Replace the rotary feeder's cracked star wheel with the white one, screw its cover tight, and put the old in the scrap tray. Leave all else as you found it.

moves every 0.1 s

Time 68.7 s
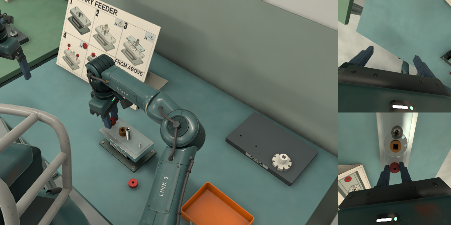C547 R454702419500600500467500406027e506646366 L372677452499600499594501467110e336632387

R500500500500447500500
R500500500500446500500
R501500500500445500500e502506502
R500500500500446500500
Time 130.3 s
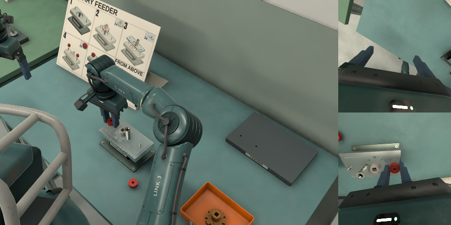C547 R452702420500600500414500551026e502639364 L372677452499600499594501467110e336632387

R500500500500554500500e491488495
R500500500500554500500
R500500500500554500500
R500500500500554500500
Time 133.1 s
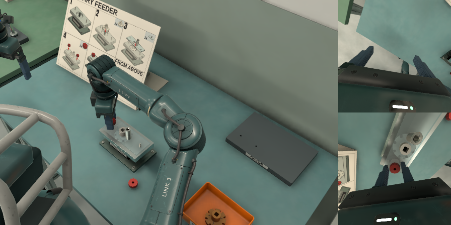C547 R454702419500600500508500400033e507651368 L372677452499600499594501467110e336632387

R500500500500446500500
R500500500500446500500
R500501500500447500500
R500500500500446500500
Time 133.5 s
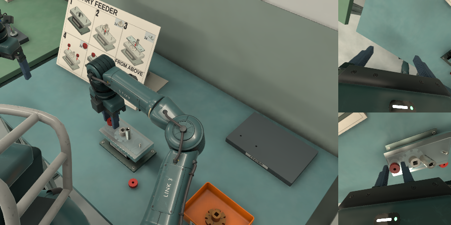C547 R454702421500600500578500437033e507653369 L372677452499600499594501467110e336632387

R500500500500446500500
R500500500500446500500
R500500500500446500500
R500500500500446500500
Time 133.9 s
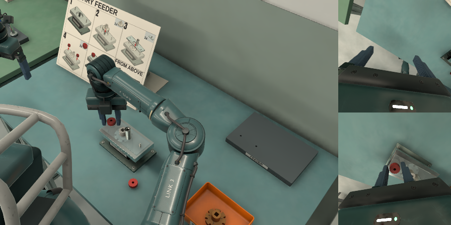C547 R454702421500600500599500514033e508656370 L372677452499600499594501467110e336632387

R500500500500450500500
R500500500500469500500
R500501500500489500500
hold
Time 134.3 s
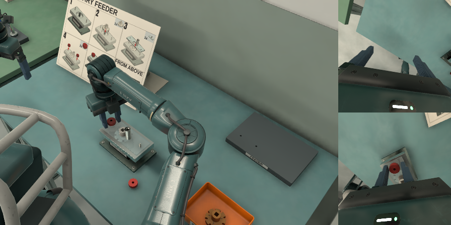C547 R453703422500600500581500558033e508658370 L372677452499600499594501467110e336632387

R500500500500500500484
hold
hold
hold
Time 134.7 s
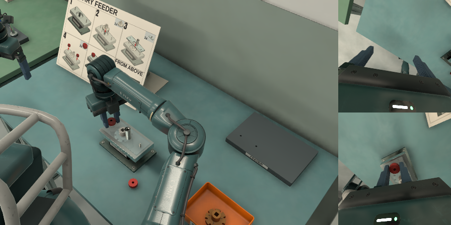C547 R453703422500600500581500558027e508658370 L372677452499600499594501467110e336632387

hold
hold
R500499500500523500500e499494499
R500500500500545500500
R500500500500553500500
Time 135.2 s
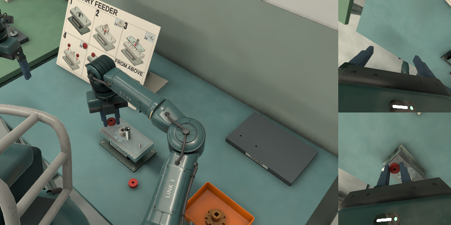C547 R454703421500600500598500519027e508656370 L372677452499600499594501467110e336632387

R500500500500554500500
R500500500500554500500
R500500500500553500500
R500500500500554500500e498491498
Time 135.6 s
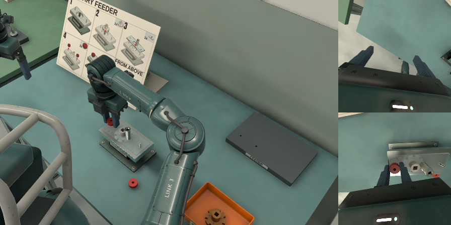C547 R454703421500600500581500442027e508655369 L372677452499600499594501467110e336632387

R500500500500554500500
R500499500500554500500
R499499500500554500500
R499500500500554500500
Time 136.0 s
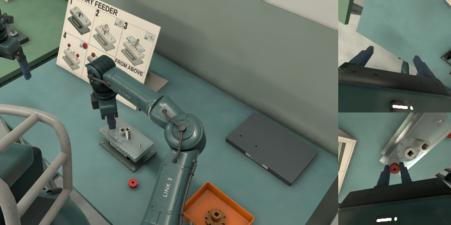C547 R454703420500600500524500403027e507651368 L372677452499600499594501467110e336632387

R499500500500554500500
R499500500500554500500e496489497
R499500500500553500500
R499500500500554500500
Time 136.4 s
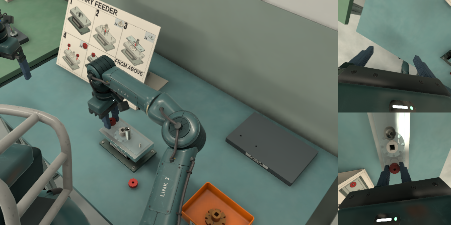C547 R453703419500600500437500422027e506647367 L372677452499600499594501467110e336632387

R499499500500554500500
R499499500500554500500
R500499500500554500500
R500499500500553500500
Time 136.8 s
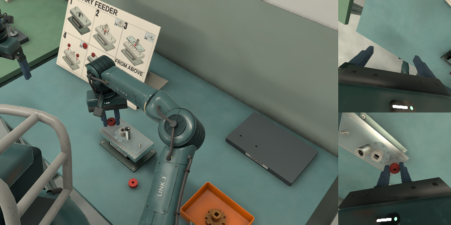C547 R452703419500600500400500492027e505644366 L372677452499600499594501467110e336632387

R500499500500554500500e493488496
R500499500500554500500
R500499500500554500500
R500499500500553500500
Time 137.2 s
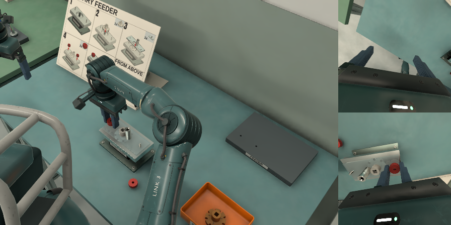C547 R452703420500600500426500567027e502639364 L372677452499600499594501467110e336632387

R500499500500553500500
R500499500500554500500
R500499500500554500500
R500499500500554500500
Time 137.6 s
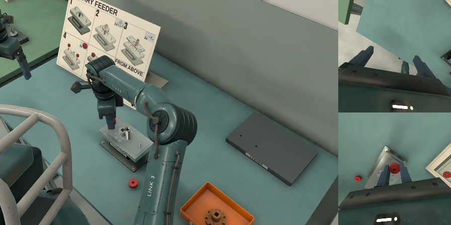C547 R452703421500600500487500599027e499635362 L372677452499600499594501467110e336632387

R500499500500551500515e488487494
R500499500500531500507
R500500500500511500500
hold
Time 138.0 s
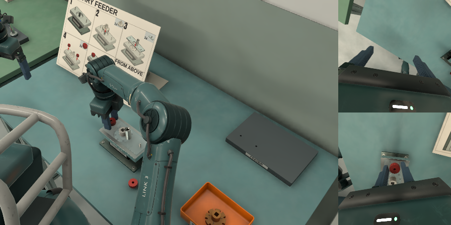C547 R452703421500600500535500594034e496631360 L372677452499600499594501467110e336632387

R501501500500496500500
R500500500500477500500
R500500500500457500500
R500500500500448500500
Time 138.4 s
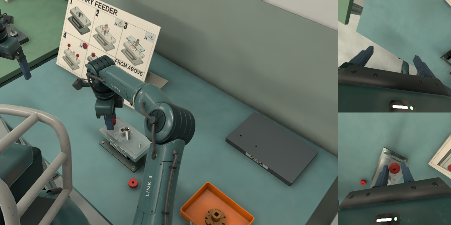C547 R452703421500600500502500600034e498634361 L372677452499600499594501467110e336632387

R500500500500447500500
R500500500500446500500
R500500500500446500500
R500500500500447500500
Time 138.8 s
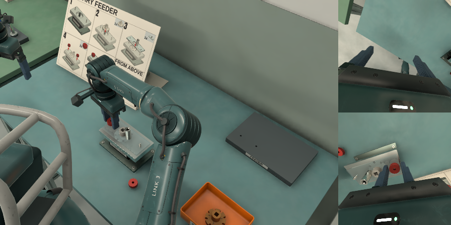C547 R452703420500600500422500563034e502639364 L372677452499600499594501467110e336632387

R500500500500446500500
R500500500500446500500
R500500500500446500500
R501500500500446500500e504507502
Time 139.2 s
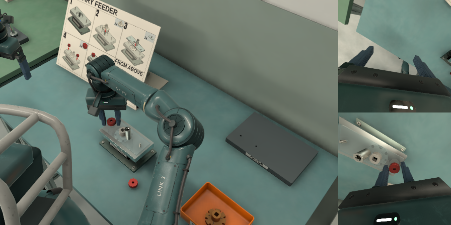C547 R452703419500600500401500487034e504643366 L372677452499600499594501467110e336632387

R501500500500446500500
R500500500500446501500
R500501500500447501500
R500500500500446500500
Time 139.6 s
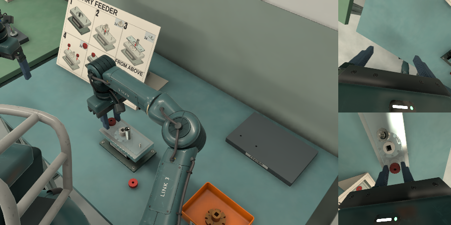C547 R453703419500600500433500425034e506647367 L372677452499600499594501467110e336632387

R499500500500446500500
R499500500500446500500
R500500500500446500500e501505502
R500500500500446500500
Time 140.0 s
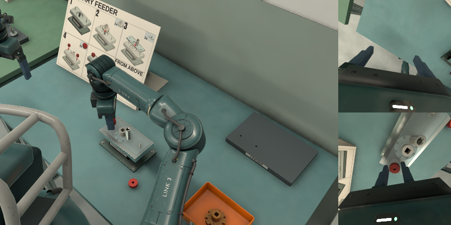C547 R454702420500600500518500402034e507651368 L372677452499600499594501467110e336632387

R500500500500446500500
R500500500500446500500
R501500500500447500500
R500500500500445500500
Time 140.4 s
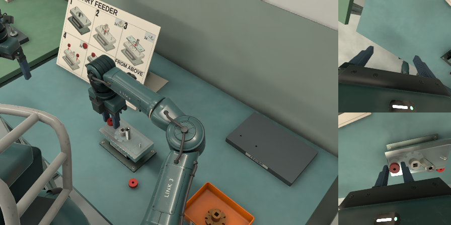C547 R454703421500600500584500446034e508654369 L372677452499600499594501467110e336632387

R500500500500446500500
R500500500499446500500
R500501500500446500500
R500501500500446500500e499501501
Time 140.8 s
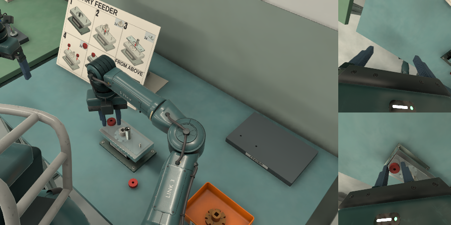C547 R454703421500600500599500514034e508657370 L372677452499600499594501467110e336632387

R500500500500450500500
R500499500500469500500
R500500500500488500500
hold
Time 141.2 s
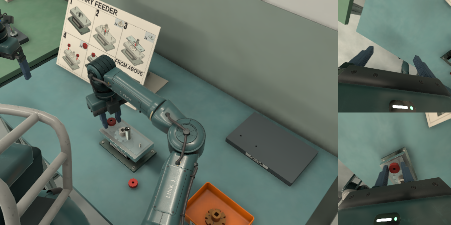C547 R453703421500600499581500559034e508657370 L372677452499600499594501467110e336632387

R500500500500500500483
hold
hold
hold
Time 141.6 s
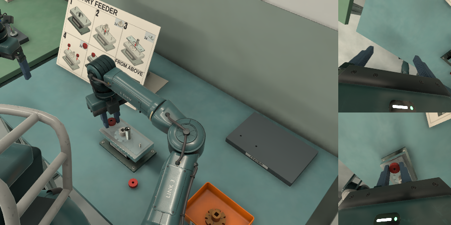C547 R453703421500600499581500559027e508657370 L372677452499600499594501467110e336632387

hold
hold
R500500500500523500500
R500500500500546500500
R500500500500553500500
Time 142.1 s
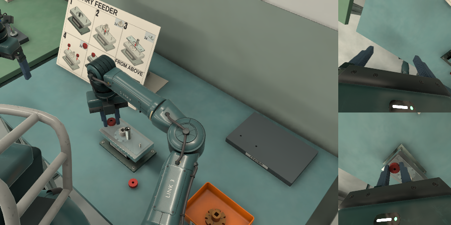C547 R454703421500600499598500519027e508657370 L372677452499600499594501467110e336632387

R500500501500553500500
R500500501500554500500
R500500501500554499500
R500500500500555499500
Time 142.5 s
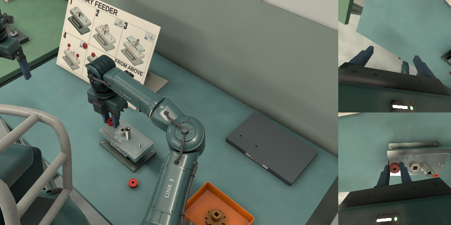C547 R454703420499600500581500442027e508655369 L372677452499600499594501467110e336632387

R500500500500555500500
R500500500500554499500e498490497
R500500500500553499500
R500500500500553500500
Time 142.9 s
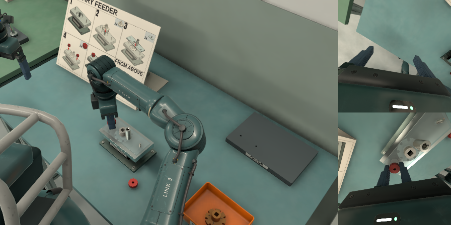C547 R454703420500600500524500403027e507651368 L372677452499600499594501467110e336632387

R500500500500554500500
R500500500500555500500
R500500500499555500500
R500500500499554500500e495489497
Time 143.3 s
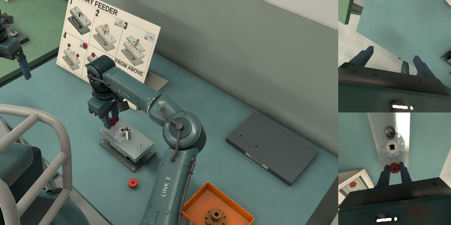C547 R453703419500600500437500422027e506648367 L372677452499600499594501467110e336632387

R500500500500554500500
R500500500500554500500
R500500500499554500500
R500500500499554500500
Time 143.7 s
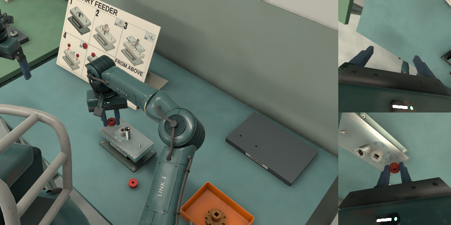C547 R452703419500600500400500492027e505644366 L372677452499600499594501467110e336632387

R500500500500555500500
R500500500500554500500
R500500500500554500500
R500500500500554500500e492488495
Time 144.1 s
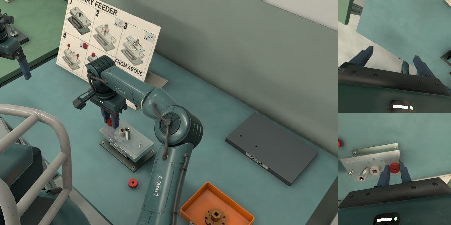C547 R452703420500600500426500567027e503640364 L372677452499600499594501467110e336632387

R500500500500554500500
R500500500500553500500
R500500500500554500500
R500500500500554500500
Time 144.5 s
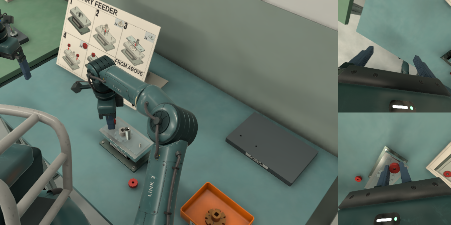C547 R452703421500600500488500599027e499635362 L372677452499600499594501467110e336632387

R500500500500550500514
R500500500500531500507
R500500500500511499500
hold
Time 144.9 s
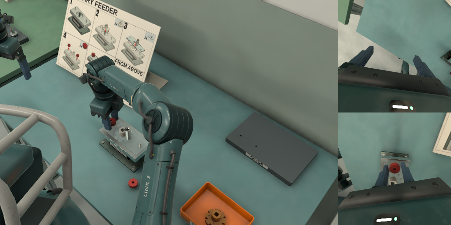C547 R452703421500600500536500593034e497632361 L372677452499600499594501467110e336632387

R500500500500496500500
R500500500500477500500
R500500500499458500500
R500500500500449500500
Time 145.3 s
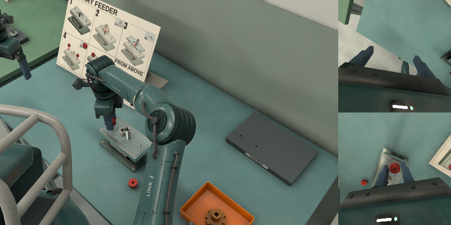C547 R452703421501600499494501600034e498635362 L372677452499600499594501467110e336632387

R500500501500447501500
R500500500500447500500e507508504
R500500500500447500500
R500500500500448500500
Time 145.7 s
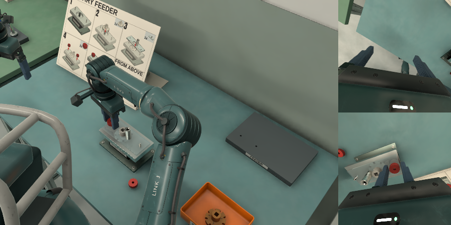C547 R452703420501600500424501565034e502639364 L372677452499600499594501467110e336632387

R501501500500448500500
R500500500500447500500
R499500500500447500500
R500500500500447500500
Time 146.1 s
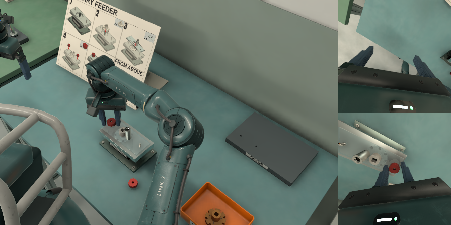C547 R452703419501600500400501491034e504643366 L372677452499600499594501467110e336632387

R501500500500448500500
R500500500500447501500e502507503
R500500500499447500500
R500500500500447500500
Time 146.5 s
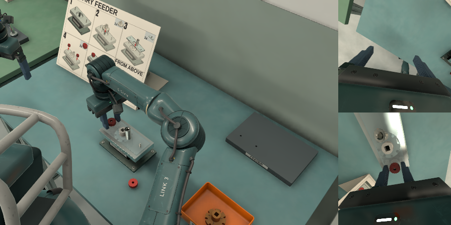C547 R453703419500600500429500429034e506647367 L372677452499600499594501467110e336632387

R499501500500448501500
R501500500500448500500
R500500500500447500500
R500500500500447500500
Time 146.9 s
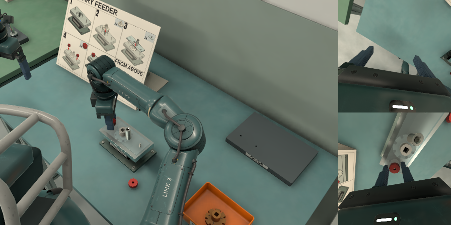C547 R454703419500600500510500401034e507651368 L372677452499600499594501467110e336632387

R500500501500448500500
R500500500500447500500e501504501
R500500500500450500500
R500500500500469500500
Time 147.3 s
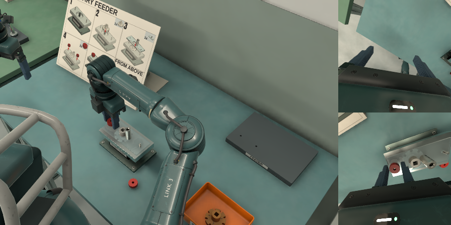C547 R454703420500600500571500429034e507653369 L372677452499600499594501467110e336632387

hold
R500500500
R500500500500500500483
hold
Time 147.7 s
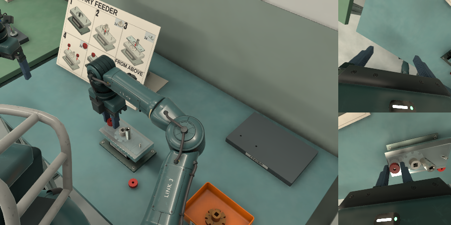C547 R454703420500600500577500436027e507654369 L372677452499600499594501467110e336632387

hold
hold
hold
hold
R500500500500523500500
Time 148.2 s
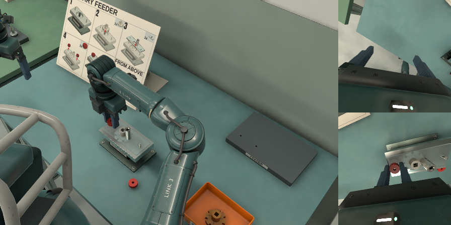C547 R454703420500600500574500433026e507654369 L372677452499600499594501467110e336632387

R500500500500546500500
R500500500500554500500
R500500500500554500500
R500500500500554500500e498490497
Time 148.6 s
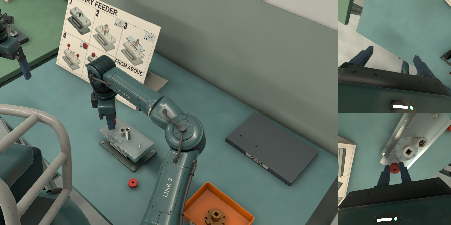C547 R454703419500600500504500400026e507652368 L372677452499600499594501467110e336632387

R500500500500554500500
R500500500500555500500
R500500500500553500500
R500500501500554500500
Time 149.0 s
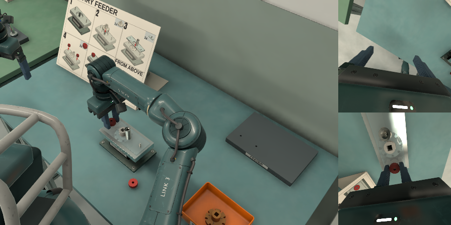C547 R453703419500600500430500428026e506648367 L372677452499600499594501467110e336632387

R500500501500554500500
R500500501500555500500
R500500501500555500500e494488496
R500500501500554500500
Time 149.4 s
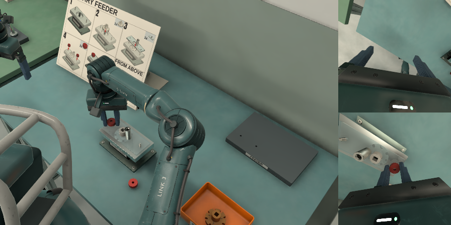C547 R452703419500600500400500502026e505644366 L372677452499600499594501467110e336632387

R500500501500553500500
R500500501500548500500
R500500501500540500500
R500500501500535500500
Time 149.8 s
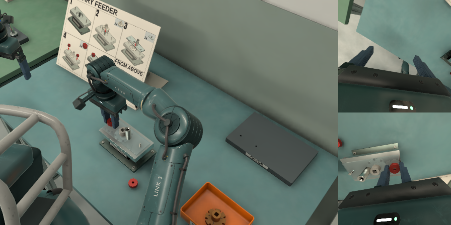C547 R452703420500600500423500564026e503640364 L372677452499600499594501467110e336632387

R500500501500532500500
R501500501500529500500
R501500501500526500500
R501500501500524500500
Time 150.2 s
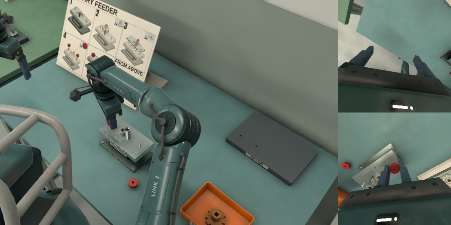C547 R452703420500600500455500589026e501638363 L372677452499600499594501467110e336632387

R501500501500523500500
R501500500500522500500
R500500500500520500500
R500500500500518500500
